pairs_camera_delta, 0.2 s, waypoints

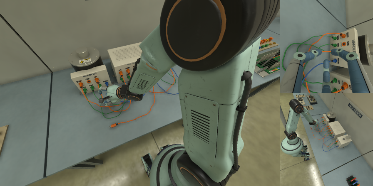R -205 15 625, -74 11 66, 4 -98 20, 30, tips 0 -23 147, 20 12 147, -20 12 147. Base. Head -22 55. Camera 670, 0 -57 -82

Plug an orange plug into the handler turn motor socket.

position x=+18 y=+21 z=-6 rotation rx=+0.0 ry=-5.8 rz=-7.5 grip=+1 thumb thumb_x=+0 thumb_y=+0 thumb_z=+0 index index_x=+0 index_y=+0 index_z=+0 middle middle_x=+0 middle_y=+0 middle_z=+0
